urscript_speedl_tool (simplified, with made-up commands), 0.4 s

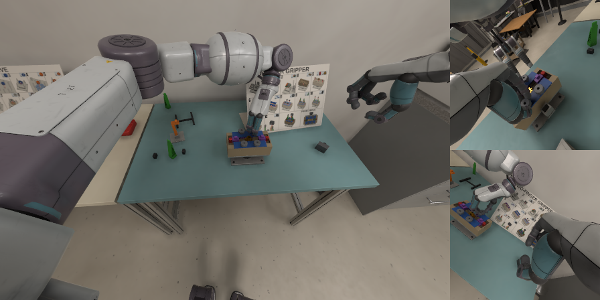R 382 260 347, 1 100 0, -26 0 97, 13, tips 24 34 133, 26 82 135, 9 54 93. L 122 428 471, 0 100 -2, 32 2 95, 16, tips 22 -39 153, 34 -76 154, 9 -77 155. Base. Head 11 51. Camera 560, 0 77 63, 100 0 0

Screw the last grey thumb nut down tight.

right: speedl(in_tool([0.000, 0.000, 0.000, 0.00, 0.00, 0.00]), a=5)
right: rq_move(225)
right: set_thumb([0.000, 0.000, 0.000])
right: set_index([0.000, 0.000, 0.000])
right: set_middle([0.000, 0.000, 0.000])
left: speedl(in_tool([0.001, 0.002, -0.001, 0.00, 0.00, -0.05]), a=5)
left: rq_move(214)
left: set_thumb([0.004, 0.044, 0.013])
left: set_index([0.004, -0.022, 0.006])
left: set_middle([0.002, -0.027, 0.008])
set_base([0.000, 0.000, 0.000])
set_head([0.00, 0.00])
